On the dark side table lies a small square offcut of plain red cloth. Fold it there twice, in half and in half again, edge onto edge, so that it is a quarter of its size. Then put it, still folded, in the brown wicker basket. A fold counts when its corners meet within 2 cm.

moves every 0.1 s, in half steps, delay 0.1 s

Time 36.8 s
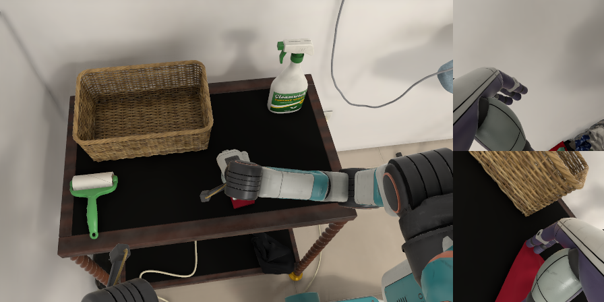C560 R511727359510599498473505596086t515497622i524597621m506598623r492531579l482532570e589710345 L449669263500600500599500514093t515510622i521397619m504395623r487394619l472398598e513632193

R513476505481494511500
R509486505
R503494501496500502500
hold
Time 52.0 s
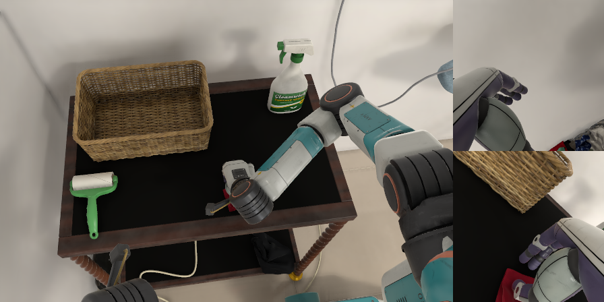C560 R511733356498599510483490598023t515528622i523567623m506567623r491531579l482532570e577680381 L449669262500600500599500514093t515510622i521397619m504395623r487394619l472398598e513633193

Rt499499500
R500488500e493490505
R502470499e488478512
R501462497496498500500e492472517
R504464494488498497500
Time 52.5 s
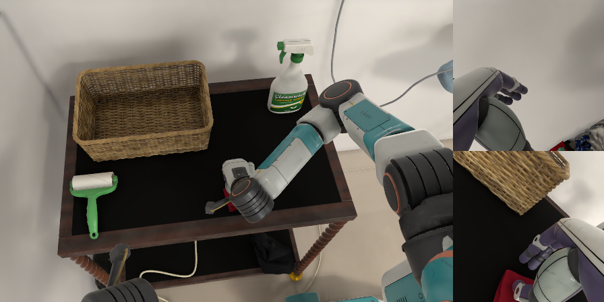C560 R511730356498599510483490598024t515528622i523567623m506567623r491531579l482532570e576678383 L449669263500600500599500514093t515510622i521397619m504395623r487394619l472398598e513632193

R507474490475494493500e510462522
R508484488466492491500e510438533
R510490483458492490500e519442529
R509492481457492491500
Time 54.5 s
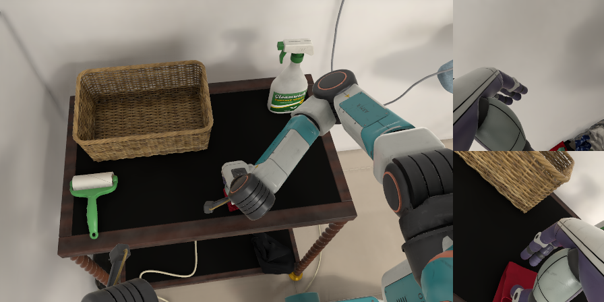C560 R511726350500600501482499598037t514522622i523573623m506573623r491531579l482532570e571674385 L449669263500600500599500514093t515510622i521397619m504395623r487394619l472398598e513632193

R501526497
R502526499
R502522499
R502512499
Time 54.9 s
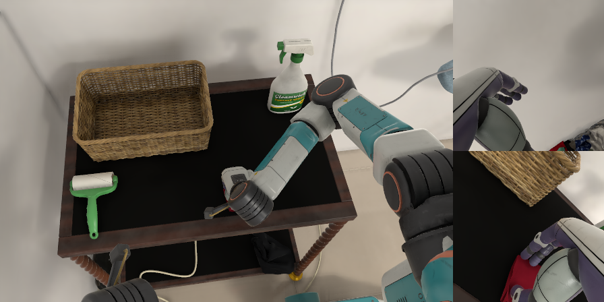C560 R511732349500600501482499598037t514522622i523573623m506573623r491531579l482532570e572676383 L449669262500600500599500514093t515510622i521397619m504395623r487394619l472398598e513632193

Rt501499501
hold
hold
hold
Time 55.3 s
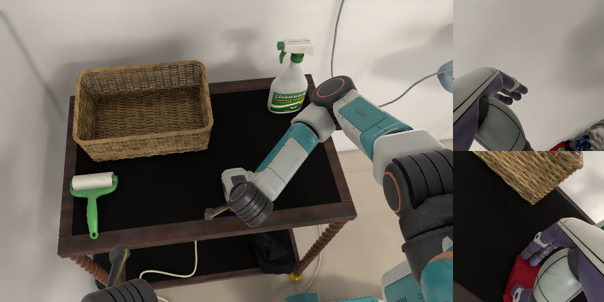C560 R511733349500600501482499598036t515522621i523573623m506573623r491531579l482532570e572676383 L449669263500600500599500514093t515510622i521397619m504395623r487394619l472398598e513632193

R500504500t500498501
R500504500
R500504500500496500500 L500498500
R502504499500494500500
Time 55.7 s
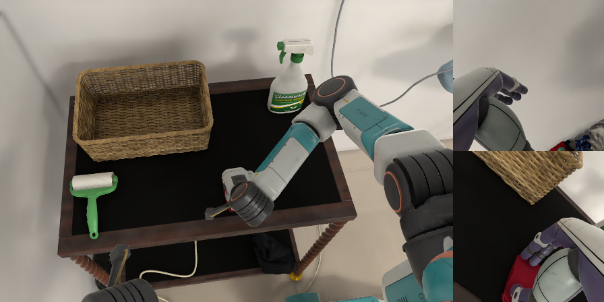C560 R512733349500600501482499598036t515522622i523573623m506573623r491531579l482532570e572676383 L449669262500600500599500514093t515510622i521397619m504395623r487394619l472398598e513632193

R503504501500492500500
R503504503502490499500t501497501
R506504504502490499500
R505504502500492500500
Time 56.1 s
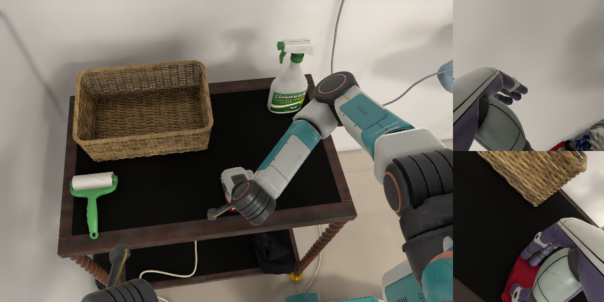C560 R511733349500600500476500597036t516522622i523573623m506573623r491531579l482532570e573674385 L449669262500600500599500514093t515510622i521397619m504395623r487394619l472398598e513632193

hold
R503504501502498499500t498497500
Rt497497500
hold
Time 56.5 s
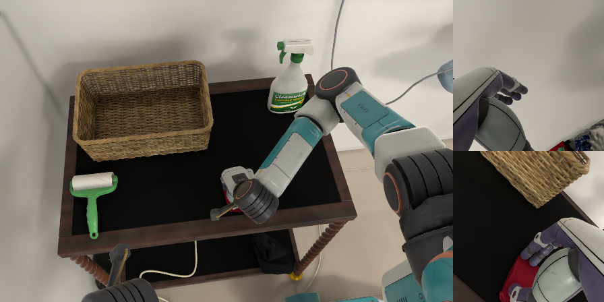C560 R512733349499600500472500596037t517522622i523573623m506573623r491531579l482532570e573672386 L449669262500600500599500514093t515510622i521397619m504395623r487394619l472398598e513632193

Rt496498500
R504504500500498500500
R507502501499496498500t496498501
R507502501499494498500t499502500m500499500r500500499
Rt500508499i500497500m500496499r500499496l501499498
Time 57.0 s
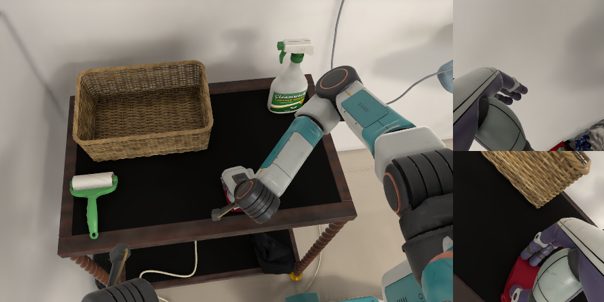C560 R512733350499600500471500596037t515521622i523573623m506573623r491531579l482532570e573671386 L449669263500600500599500514093t515510622i521397619m504395623r487394619l472398598e513632193

R503502503500496500500t501509498i500496500l501499496
R503502503500494500500t501506499r500499496
Rr500499496l501499496
Rt500500501m500499501r500499496
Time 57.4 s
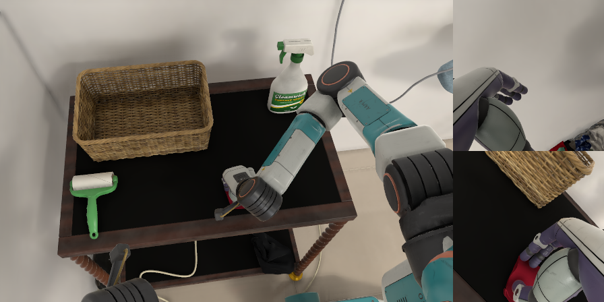C560 R513733350500600499468501595028t515527621i523570623m506570622r492530576l483531567e574669387 L449669263500600500599500514093t515510622i521397619m504395623r487394619l472398598e513632193

Rt499499501r500499496l500500498
Rr500500498l500501501
hold
Rt499498500i500501500m500501500r500501501l500501502
Rt499496500i500503500m500503500r500501503l500500502
Rt499494501i500504500m500505500l499501504
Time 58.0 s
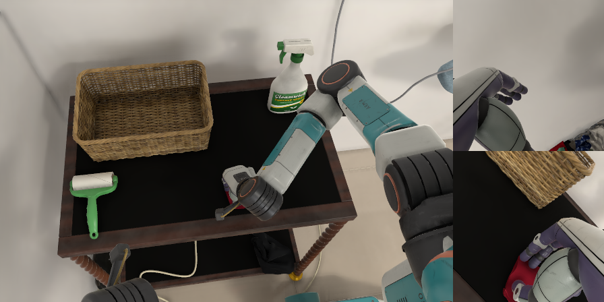C560 R513733350500600499467501594027t516527621i523570623m506569623r492530573l483531564e574669387 L449669263500600500599500514093t515510622i521397619m504395623r487394619l472398598e513632193

Rt499494501r500501503l500500502
R502500499t499494501r500501503l500501502
Rt500494501l500501502
Rt500494501l500501504
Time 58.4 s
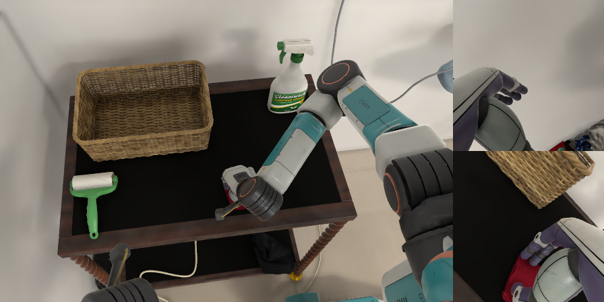C560 R513733350500600499467501594035t515524621i523574623m506574623r492531577l482532567e574669388 L449669263500600500599500514093t515510622i521397619m504395623r487394619l472398598e513632193

R502496499l500500503
R502480499l500500501
R503464501l500500501
R510458507495500498500t500501500
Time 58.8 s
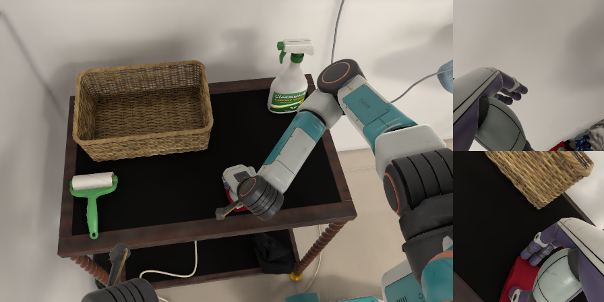C560 R513731350500600499467501594040t515519622i523574623m506574623r492532578l482532570e574668388 L449669263500600500599500514093t515510622i521397619m504395623r487394619l472398598e513632193

R518462512488502497500t500503500e492408532
R523476514487502495500e474378531
R519490503485498496500e443358520
R516496497484498494500e413334497 Le500502500
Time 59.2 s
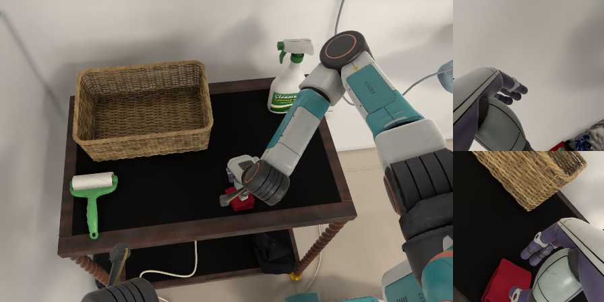C560 R517724352502600492468508594039t515520622i523574623m506574623r492532578l482532571e571649394 L449669263500600500599500514093t515510622i521397619m504395623r487394619l472398598e513632193

R519496505486500493500e416344478
R522492516487504495500e456384475
R531494515483504492500
R531494517479502492500 L501498502
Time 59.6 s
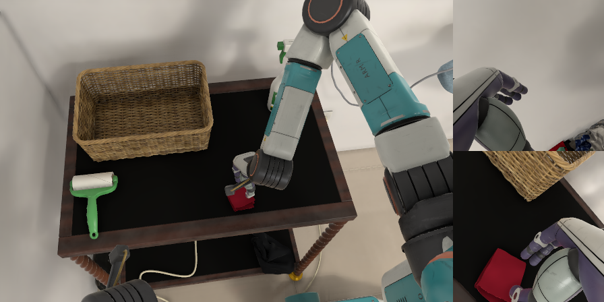C560 R521724352506598482468519593038t515521622i523574623m506574623r492532578l482532571e556618391 L449669262500600500599500515093t515510622i521397619m504395623r487394619l472398598e513633193

R523494514484502494500
R511494506
L501498502
hold
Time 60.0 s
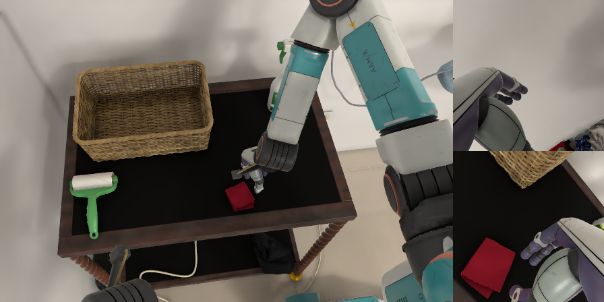C560 R526722354510595471471530591038t515521622i523574623m506574623r492532578l482532571e556605388 L449669262500600500599500514093t515510622i521397619m504395623r487394619l472398598e513633193

L501500497
R496504495508496503500
R488510492519492509500 L502498499
R483512490526490510500
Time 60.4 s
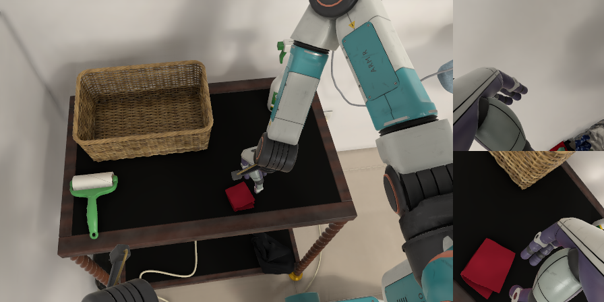C560 R525723354509596474469528591038t515521622i523574623m506574623r492532578l482532571e556607388 L449669262500600500599500514093t515510622i521397619m504395623r487394619l472398598e513633193

R484512488527488512500
R484512489525488511500
R488516492522492510500
R494520496516496506500e590654496 L500500500
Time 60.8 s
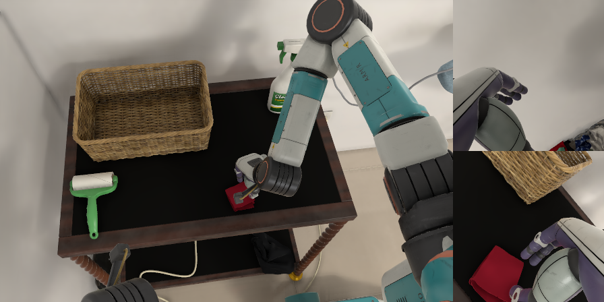C560 R521726352503600493460508591038t515521622i523574623m506574623r492532578l482532571e563633394 L449669263500600500599500514093t515510622i521397619m504395623r487394619l472398598e513633193

R499524498508498503500e562602486
R501526497e528556485
R500526496501500502500e513534490
R503524497
